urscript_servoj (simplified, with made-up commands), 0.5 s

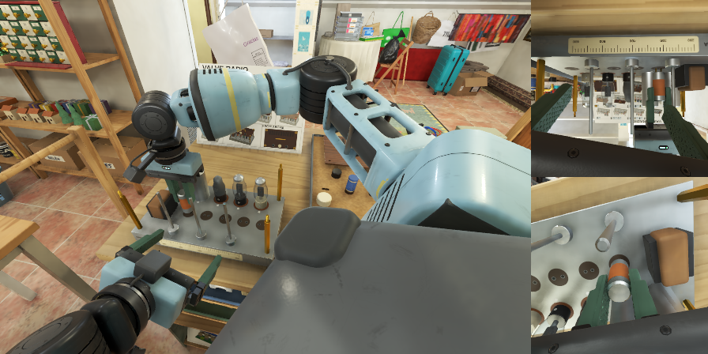R joints -51 134 75 95 98 -83 114, 541 -267 934, 0 0 -100, 92 39 0, 24. L joints 110 14 -98 118 -155 41 -129, 411 -170 955, 33 -83 -45, 94 26 20, 110. Torso joints 399. Base. Head -55 40. Camera 166 -70 1313, 44 -63 -64, -82 -57 0
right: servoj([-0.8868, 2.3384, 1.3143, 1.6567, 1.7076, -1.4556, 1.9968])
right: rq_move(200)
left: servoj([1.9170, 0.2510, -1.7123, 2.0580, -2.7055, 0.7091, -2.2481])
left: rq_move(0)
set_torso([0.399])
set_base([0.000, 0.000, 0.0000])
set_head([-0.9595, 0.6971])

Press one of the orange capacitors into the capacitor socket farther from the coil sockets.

right: servoj([-0.8937, 2.3380, 1.3087, 1.6570, 1.7025, -1.4448, 1.9965])
right: rq_move(213)
left: servoj([1.9173, 0.2506, -1.7124, 2.0571, -2.7049, 0.7084, -2.2484])
set_base([0.000, 0.000, 0.0001])
set_head([-0.9584, 0.6970])
